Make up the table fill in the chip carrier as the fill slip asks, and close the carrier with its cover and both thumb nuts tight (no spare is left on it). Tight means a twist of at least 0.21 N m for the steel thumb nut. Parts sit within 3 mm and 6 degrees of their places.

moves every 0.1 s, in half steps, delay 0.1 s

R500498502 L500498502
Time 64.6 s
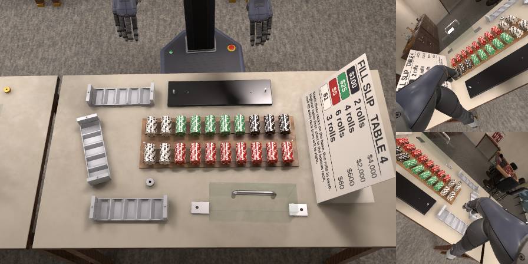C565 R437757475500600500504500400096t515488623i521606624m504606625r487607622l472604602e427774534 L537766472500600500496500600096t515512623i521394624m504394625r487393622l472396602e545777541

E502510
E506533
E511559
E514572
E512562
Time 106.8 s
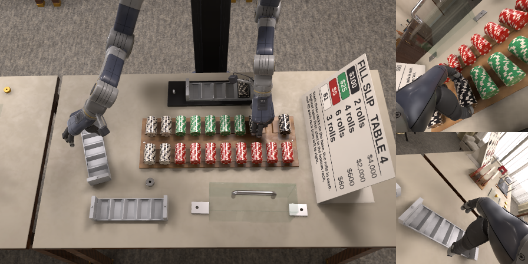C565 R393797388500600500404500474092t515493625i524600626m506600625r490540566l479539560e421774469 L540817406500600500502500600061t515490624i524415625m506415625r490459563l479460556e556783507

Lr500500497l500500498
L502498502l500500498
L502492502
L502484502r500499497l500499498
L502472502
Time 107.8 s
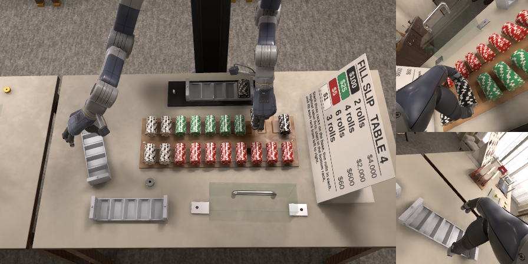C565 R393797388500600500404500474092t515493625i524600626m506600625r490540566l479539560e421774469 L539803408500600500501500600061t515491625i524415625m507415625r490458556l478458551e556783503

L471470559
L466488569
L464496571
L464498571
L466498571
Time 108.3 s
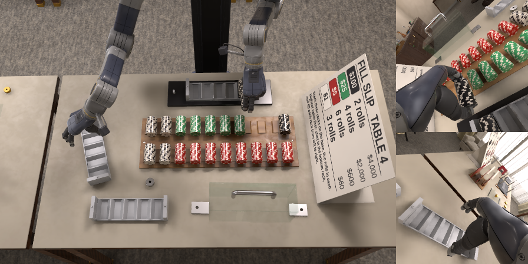C565 R393797388500600500404500474092t515493625i524600626m506600625r490540566l479539560e421774469 L530799426500600500501500600061t515491625i524415625m507415625r490458556l478458551e560779517

L468500571
L468504571
L466510569
L475526549
L489542526
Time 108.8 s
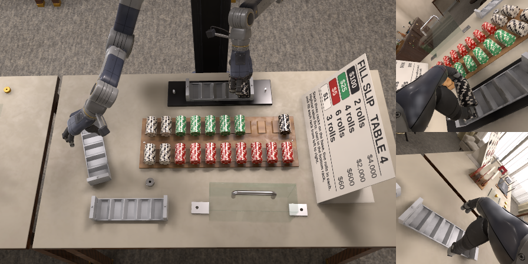C565 R393797388500600500404500474092t515493625i524600626m506600625r490540566l479539560e421774469 L521802443500600500501500600061t515491625i524415625m507415625r490458556l478458551e568772529

L496546510
L500538502
L502524500
L502514502
L502506502
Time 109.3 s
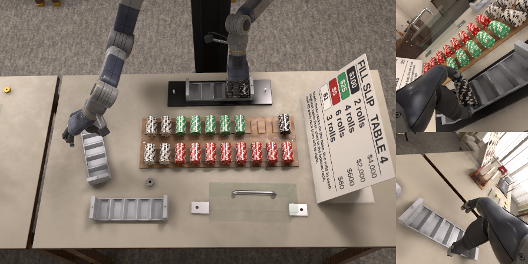C565 R393797388500600500404500474092t515493625i524600626m506600625r490540566l479539560e421774469 L520811444500600500501500600061t515491625i524415625m507415625r490458556l478458551e569770532

hold
hold
L500500502
L500502502
L502502502
L502504502
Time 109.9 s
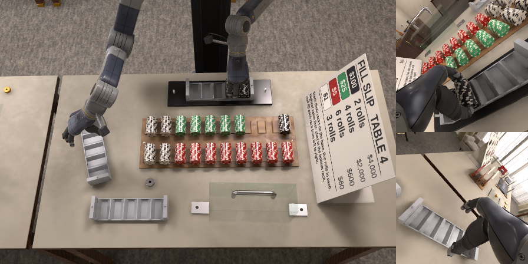C565 R393797388500600500404500474092t515493625i524600626m506600625r490540566l479539560e421774469 L520812444500600500501500600061t515491625i524415625m507415625r490458556l478458551e569770533

L502504502
L502504500
L500504500
L500502502
L502502502
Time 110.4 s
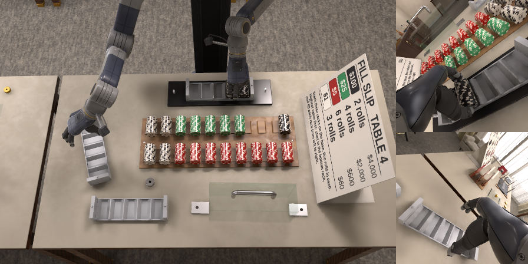C565 R393797388500600500404500474092t515493625i524600626m506600625r490540566l479539560e421774469 L520813443500600500501500600061t515491625i524415625m507415625r490458556l478458551e569770533

L502504502
L500504504
L500504504
L500504502
L502504500
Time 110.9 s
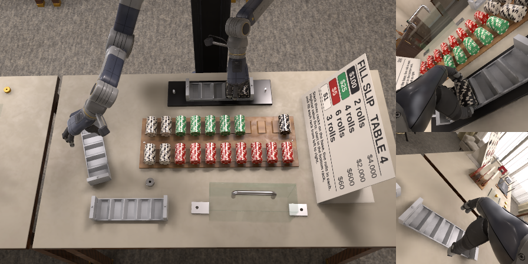C565 R393797388500600500404500474092t515493625i524600626m506600625r490540566l479539560e421774469 L520815444500600500502500600061t515491625i524415625m507415625r490458556l478458551e569770533

L502502500
hold
hold
L502498502t502476497i500512500m499513498r500499500
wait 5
L500500502t501488499i499506500m499506499
Lt499500500i500501500m500501500
Lt500502500i500498500m500499500
Lt500502500i500497500m500497500
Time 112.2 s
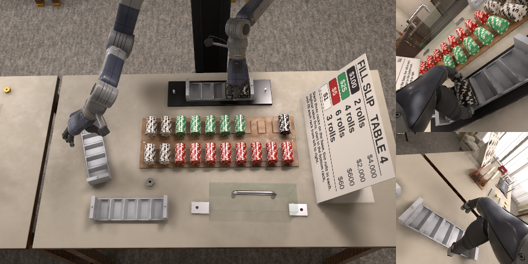C565 R393797388500600500404500474092t515493625i524600626m506600625r490540566l479539560e421774469 L520815443500600500501500600064t515493624i524414626m506414625r490457556l478458551e569770533

Lt500503500i500496500m500496500
Lt500508500i500493500m500492500r500501502l500501501
L502500502t500508500i500493500m500492500r500502504l500500503
Lr500501503l500501503
Lm500498500r500501506l501502506
hold
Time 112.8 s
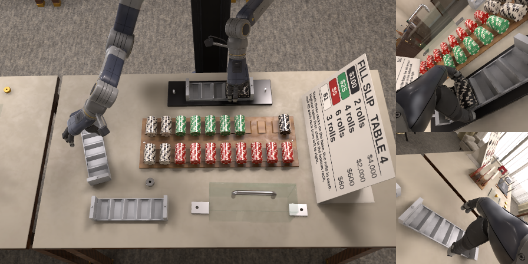C565 R393797388500600500404500474092t515493625i524600626m506600625r490540566l479539560e421774469 L520815444500600500502500600081t515501625i524405626m506405625r490459560l478459554e569770533

Lr500501505l500500503
Lr500500502l500500502
Lr500500502
hold
hold
L502490502
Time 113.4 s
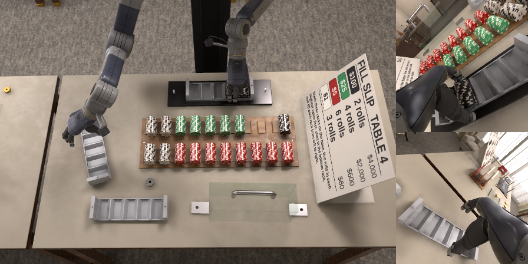C565 R393797388500600500404500474092t515493625i524600626m506600625r490540566l479539560e421774469 L520815444500600500502500600082t515502624i524405626m506405625r490460566l479461559e569770533

L502482502
L500472502
L500460500
L504450494
L506448484
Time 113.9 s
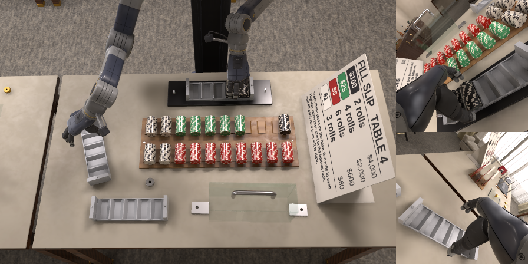C565 R393797388500600500404500474092t515493625i524600626m506600625r490540566l479539560e421774469 L521806443500600500501500600082t515502624i524405626m506405625r490460566l479461559e568771531

L507466458
L512486434
L514498424
L514502424
L514504424
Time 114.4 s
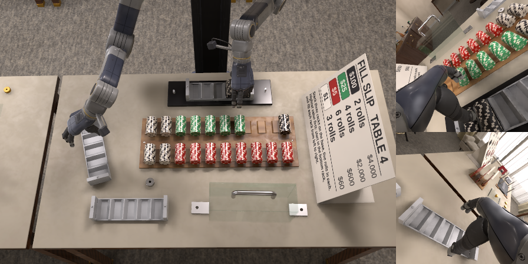C565 R393797387500600500404500474092t515493625i524600626m506600625r490540566l479539560e421774469 L523802426500600500502500600082t515502624i524405626m506405625r490460566l479461559e561780515

L514504426
L512512428
L512524434
L509538458
L506548482
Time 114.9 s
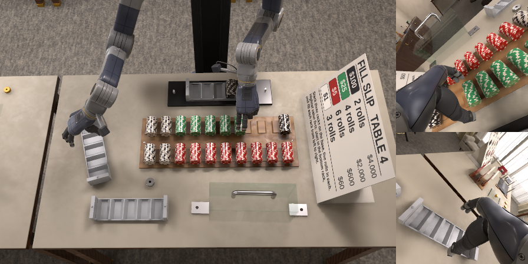C565 R393797387500600500404500474092t515493625i524600626m506600625r490540566l479539560e421774469 L526808407500600501502499600082t515502624i524405626m506405625r490460566l479461559e557784500

L502546496
L502536502
L502524502
L500514502
L500506502498500500500
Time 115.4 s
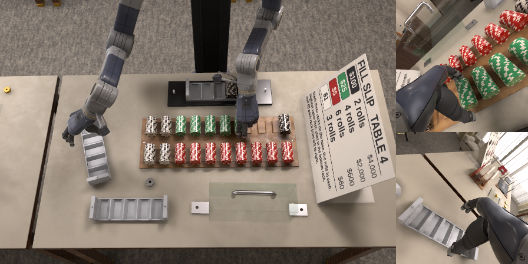C565 R393797388500600500404500474092t515493625i524600626m506600625r490540566l479539560e421774469 L526817406500600500501500600082t515502624i524405626m506405625r490460566l479461559e557783503

hold
hold
hold
Lt500495500i500504500m500505500
hold
Li500504500m500505500
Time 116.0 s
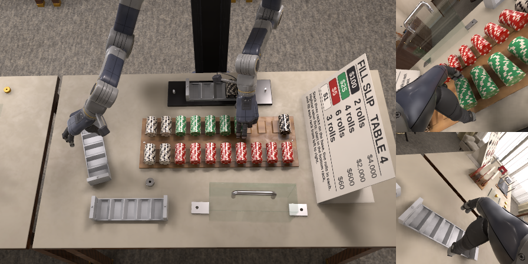C565 R393797388500600500404500474092t515493625i524600626m506600625r490540566l479539560e421774469 L526817407500600499502501600078t516500625i524407626m506407625r490460566l479461559e558783503

Lt499496500i500504500m500505500
Lt499496500i500504500m500505500
Lt500496500i500504500m500505500
Lt500496500i500504500m500499500
Lt500496500i500504500
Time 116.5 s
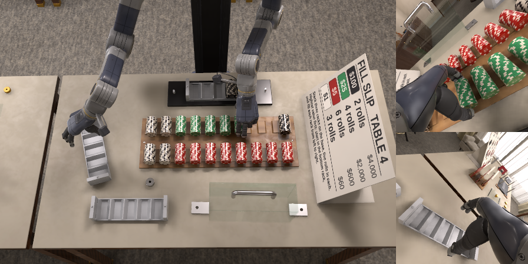C565 R393797388500600500404500474092t515493625i524600626m506600625r490540566l479539560e421774469 L526817407500600499502501600065t515494624i524413626m506413625r490460566l479461559e558783503

Lt500496500i499500500
Lt500496500i499502500m500504500
Lt501487500i499506500m500509499r500500498l500500498
Lt501479498i499512499m500513498r500500497l501500497
Lt501477497i499512499
Lt501476497i499513499m500512498r500500497l501499497
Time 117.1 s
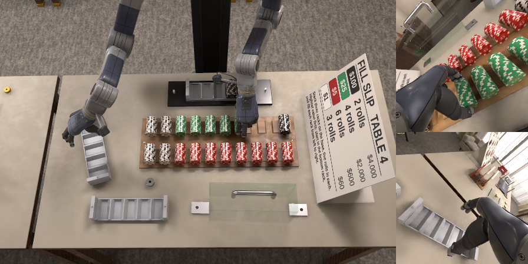C565 R393797388500600500404500474092t515493625i524600626m506600625r490540566l479539560e421774469 L526817407500600500502500600061t515491625i523415625m506415625r490460564l479461557e558783503

Lr500500497
Ll500500498
Lr500500497l500500498
L502494502
L502488502i500513499r500499497l500499498
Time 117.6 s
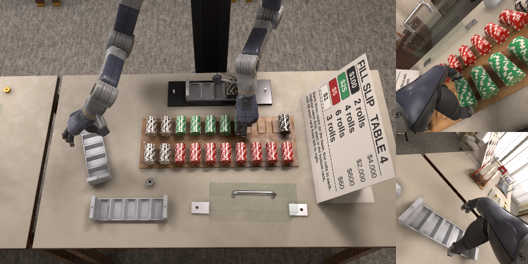C565 R393797388500600500404500474092t515493625i524600626m506600625r490540566l479539560e421774469 L526817407500600500502500600061t515490625i523415625m506415625r490460560l479460554e558783503

L502476502
L500464502
L500452502r500499498l500499499
L500444502
L494442514
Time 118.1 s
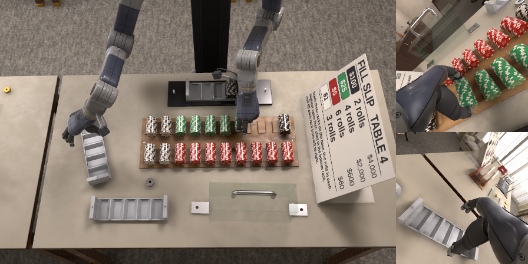C565 R393797388500600500404500474092t515493625i524600626m506600625r490540566l479539560e421774469 L526808407500600499501501600061t515491625i524415625m507415625r490458557l478459552e557784500

L485448534
L477462553r500499499
L472482567
L470496571
L468498571
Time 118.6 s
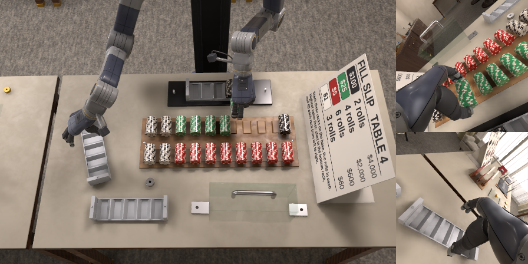C565 R393797388500600500404500474092t515493625i524600626m506600625r490540566l479539560e421774469 L520799419500600499502501600061t515491625i524415625m507415625r490457556l478458551e560783506

L468498571
L470498571
L470502569t503476496m499512498
L470508567
L475522555
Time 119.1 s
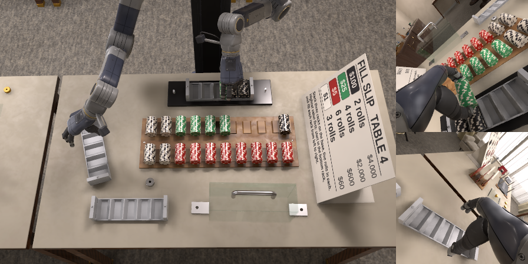C565 R393797388500600500404500474092t515493625i524600626m506600625r490540566l479539560e421774469 L512799438500600499501501600061t515490625i524415625m506415625r490457556l478458551e566780514

L487540532
L496544514
L500538506
L502528502
L502518502
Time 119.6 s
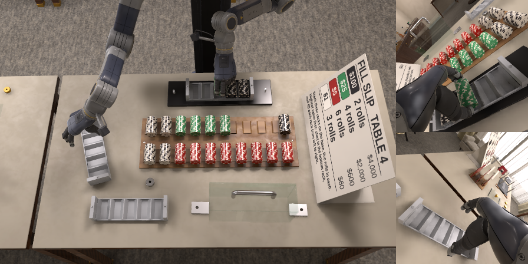C565 R393797388500600500404500474092t515493625i524600626m506600625r490540566l479539560e421774469 L509809444500600499502501600060t516491624i524415625m506415625r490457556l478458551e569777519

L500508502
L500502502
hold
L502498502t501476497
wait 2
L502502502
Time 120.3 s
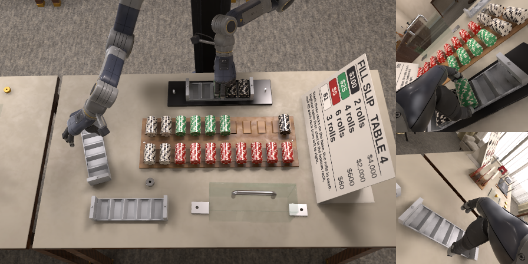C565 R393797388500600500404500474092t515493625i524600626m506600625r490540566l479539560e421774469 L509811444500600499502501600061t516491624i524415625m506415625r490457556l478458551e569777520

L502504502
L502504502
L502504502
hold
L502502502
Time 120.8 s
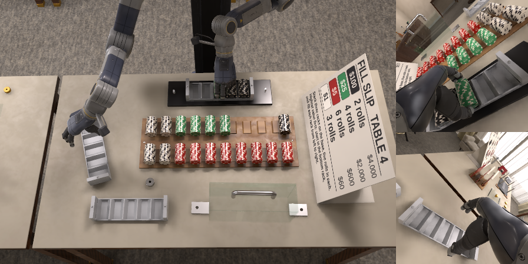C565 R393797388500600500404500474092t515493625i524600626m506600625r490540566l479539560e421774469 L509812444500600500502500600061t516491624i524415625m506415625r490457556l478458551e569777521

L502504502
L502504502
L500504504
L500504504
L500504502t500476497
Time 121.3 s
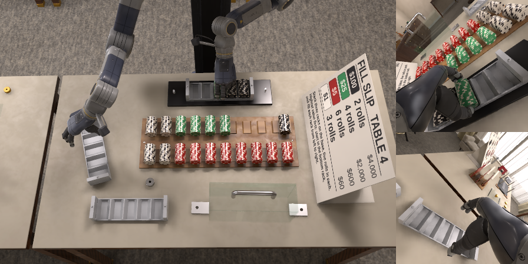C565 R393797388500600500404500474092t515493625i524600626m506600625r490540566l479539560e421774469 L509814444500600499502501600061t516491624i524415625m506415625r490457556l478458551e569777521

L502504502
L502504502
hold
L502498502
hold
hold
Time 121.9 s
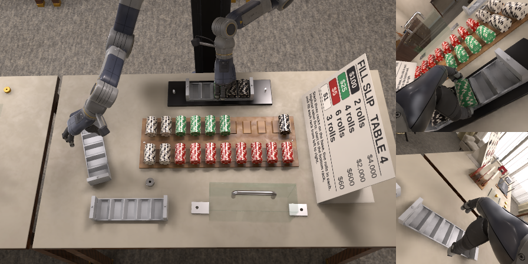C565 R393797388500600500404500474092t515493625i524600626m506600625r490540566l479539560e421774469 L509815444500600499502501600061t514491624i524415625m506415625r490457556l478458551e569776521

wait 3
L500500502t501479498i499510500m500510499
Lt501491500i500504500m500504500
Lt500501500i500499500m500499500
Lt500502500i500498500m500498500
Lt500503500i500497500m500497500
Lt500503500i500496500m500496500
Lt501510500i500491500m500491500r500500503l500501501
Lt501508500i500493500m500493500r500501503l500502505
Lr500502507l500501504
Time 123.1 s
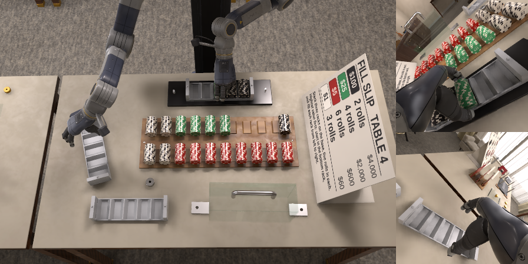C565 R393797388500600500404500474092t515493625i524600626m506600625r490540566l479539560e421774469 L509815444500600499502501600080t515501624i524406625m506406625r490458558l478459553e569776521

Lt500501500r500501504l500501503
Lr500500504l500500502
Lr500500503
Ll501500502
hold
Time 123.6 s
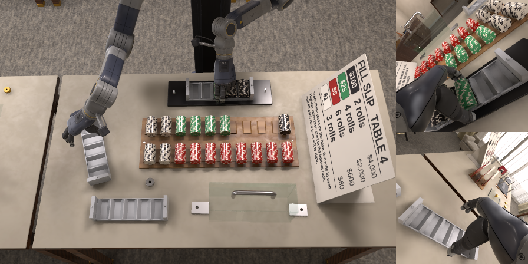C565 R393797388500600500404500474092t515493625i524600626m506600625r490540566l479539560e421774469 L509815444500600499502501600082t515502624i524405625m506405625r490459565l479460558e569776521

Lr500500502l500500502
hold
L502492502r500501501l500500501
L502484502l501501501
L500474502
L500462500
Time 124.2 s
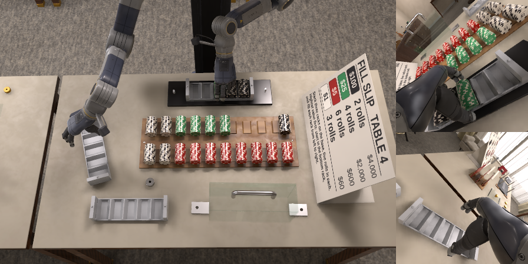C565 R393797388500600500404500474092t515493625i524600626m506600625r490540566l479539560e421774469 L509812444500600499502501600082t515502624i524405625m506405625r490460566l479461559e569777520

L502452494
L504448486
L507462464
L508484438
L510498424
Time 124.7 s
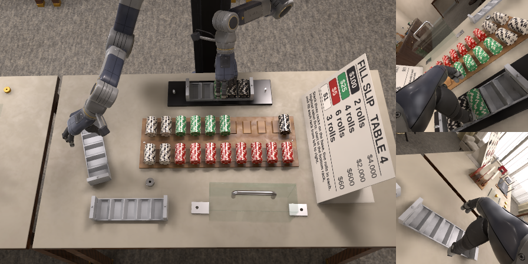C565 R393797388500600500404500474092t515493625i524600626m506600625r490540566l479539560e421774469 L510802436500600500502500600082t515502624i524405625m506405625r490460566l479461560e564781511

L510502422
L510504422
L510506424
L508512428500500502500
L508520432
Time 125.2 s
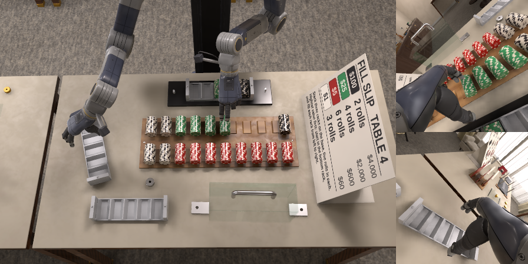C565 R393797388500600500404500474092t515493625i524600626m506600625r490540566l479539560e421774469 L512804414500600500502500600082t515502624i524405625m506405625r490460566l479461560e558784496

L507534452
L503546478
L500546496
L500538502
L502526504
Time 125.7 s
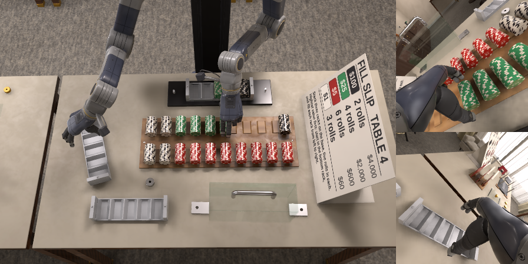C565 R393797388500600500404500474092t515493625i524600626m506600625r490540566l479539560e421774469 L512815407499600500502500600082t515502624i524405625m506405625r490460566l479461560e558784495

L502516502
L502508502
hold
hold
Lt500498500i499502500m500502500
Lt500495500i499505500m500505500
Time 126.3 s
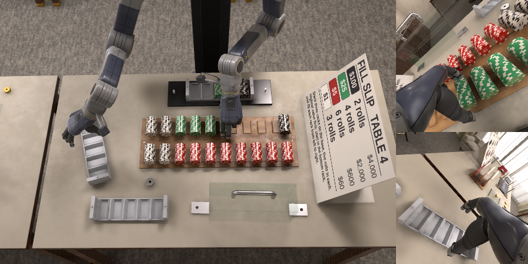C565 R393797388500600500404500474092t515493625i524600626m506600625r490540566l479539560e421774469 L512817407499600500502500600082t515502624i524405625m506405625r490460566l479461560e558784496

Li500505500
Lt500496500i500505500m500505500
Lt500496500i500505500m500505500
Lt500496500i500505500m500505500
Lt500496500i500499500m500505500
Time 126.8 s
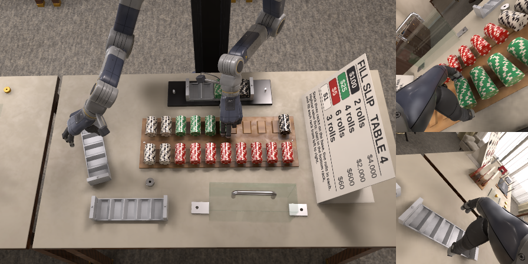C565 R393797388500600500404500474092t515493625i524600626m506600625r490540566l479539560e421774469 L512817407499600500502500600067t515495624i524413625m506413625r490460566l479461560e558784496

Lt500496500i500498500m500505500
Lt500496500m501500500
Lt500498500i500502500m500501500
Lt500489500i500507500m500506499r500499498l500500499
Lt501481499i499511500m499511498r500500497l500500497
Lt501477498i499511500m500513498l501500497
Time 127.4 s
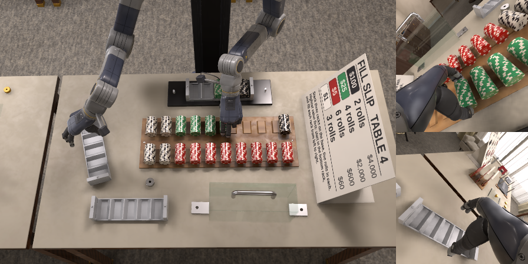C565 R393797388500600500404500474092t515493625i524600626m506600625r490540566l479539560e421774469 L512817407499600500502500600062t515491625i524414625m506415625r490460564l479461558e558784496

Lr500500497
Lt501476497i500511500m500513498r500500497l501499497
Li500511499
Lr500500497
Lr500500497l500500498
L502494502
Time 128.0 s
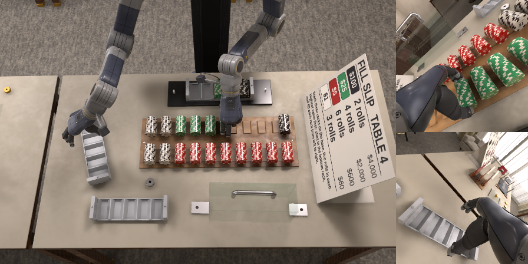C565 R393797388500600500404500474092t515493625i524600626m506600625r490540566l479539560e421774469 L512817407499600500502500600061t515491625i524415625m506415625r491460559l479460554e558784496

L502486502
L500472500r499499498l500499498
L500462500
L500450502500500498500
L498442506
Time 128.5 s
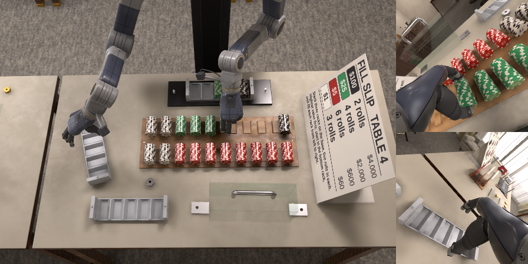C565 R393797388500600500404500474092t515493625i524600626m506600625r490540566l479539560e421774469 L512809407500600500502500600061t515491625i524415625m506415625r490459557l479459551e557784493

L492444520t502476497r500498499l500499499
L487452540
L481468558
L476486569
L474496571
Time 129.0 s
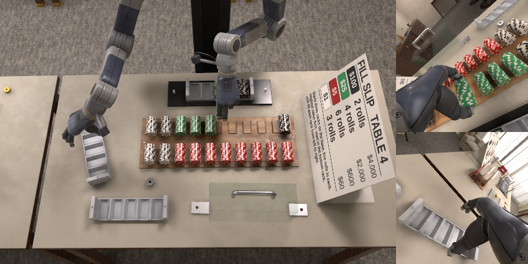C565 R393797388500600500404500474092t515493625i524600626m506600625r490540566l479539560e421774469 L508799418500600500502500600061t515491625i524415625m506415625r490458556l478458550e558784494

L474498571
L472498571
L472498573
L474504571
L476512567
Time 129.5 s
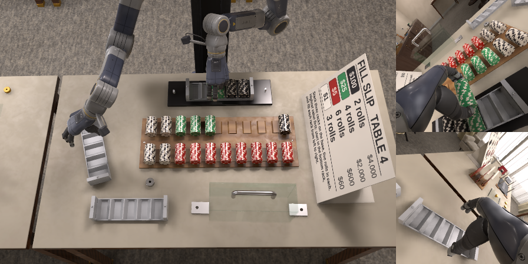C565 R393797388500600500404500474092t515493625i524600626m506600625r490540566l479539560e421774469 L500799438500600500501500600061t516491625i524415625m506415625r490458556l478458550e562784499

L483528546
L493542524
L498544510
L500536504
L502524502
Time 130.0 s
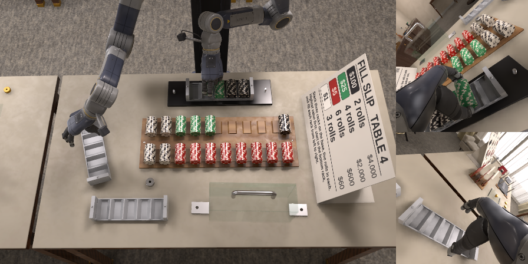C565 R393797388500600500404500474092t515493625i524600626m506600625r490540566l479539560e421774469 L497809444500600500502500600061t516491625i524415625m506415625r490458556l478458550e565782504

L502512500
L502506502
hold
L502498502
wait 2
L502500502
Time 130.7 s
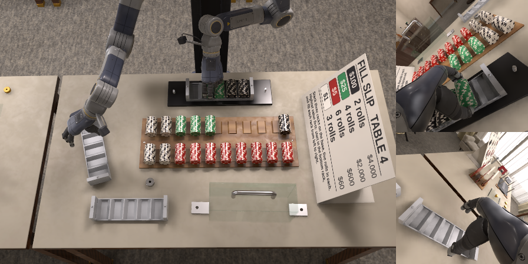C565 R393797388500600500404500474092t515493625i524600626m506600625r490540566l479539560e421774469 L497811444500600500502500600061t516491625i524415625m506415625r490458556l478458550e566782505

L502502502
L502504500
L502504500
hold
L502502502
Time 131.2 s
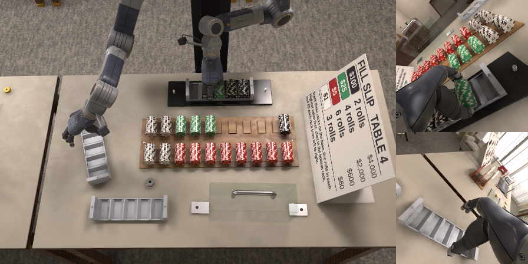C565 R393797388500600500404500474092t515493625i524600626m506600625r490540566l479539560e421774469 L498812444500600500502500600061t516491625i524415625m506415625r490458556l478458550e566782506

L502504502
L502504502
L500504502
L500504502
L500504502
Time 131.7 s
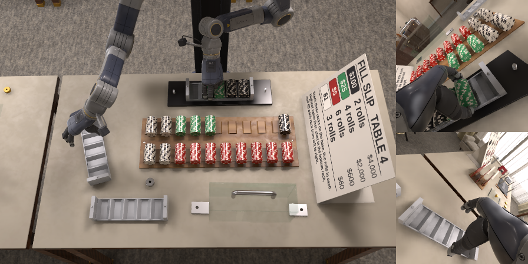C565 R393797388500600500404500474092t515493625i524600626m506600625r490540566l479539560e421774469 L497814444500600500502500600061t516491625i524415625m506415625r490458556l478458550e566782506

L502504502
L502502502
L502504502
L502498502
hold
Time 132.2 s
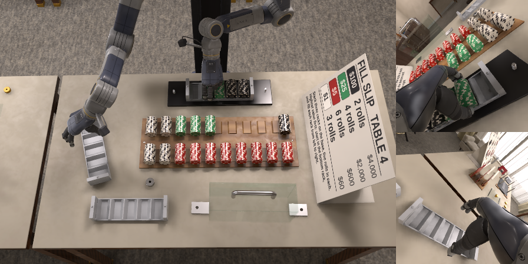C565 R393797388500600500404500474092t515493625i524600626m506600625r490540566l479539560e421774469 L497815444500600500502500600061t516491625i524415625m506416625r490458556l478458550e566782507

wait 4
Lt500488499i499505500m500506499
Lt500501500i500501500m500501500
Lt500501500i500498500m500499500
Lt500502500i500497500m500497500
L502500502t500503500i500496500m500496500
Lt500507500i500492500m500492500r500501502l500501501
Lt500508500i500492500m500492500r500503503l500502505
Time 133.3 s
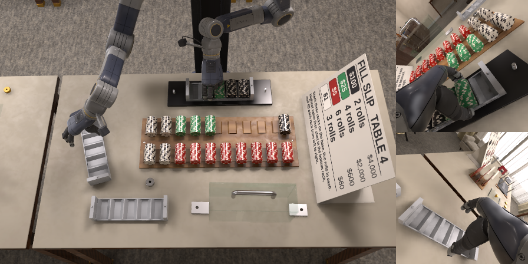C565 R393797388500600500404500474092t515493625i524600626m506600625r490540566l479539560e421774469 L497815444500600500502500600068t515495625i524412625m507412625r490458556l478458550e566782507

Lr500502506l500501504
Lt500502500i500498500r500501504l501502504
Lr500500503l501501504
Lr500500502l501501504
Lr500500502
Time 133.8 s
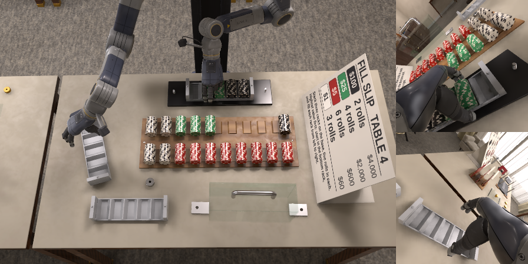C565 R393797388500600500404500474092t515493625i524600626m506600625r490540566l479539560e421774469 L498815444500600500502500600082t515502625i524405625m507405625r490460562l479461557e566782507

Lr500500502
Lr500500502l500500501
Lr500500502
L500494502
L502486502
L502476502
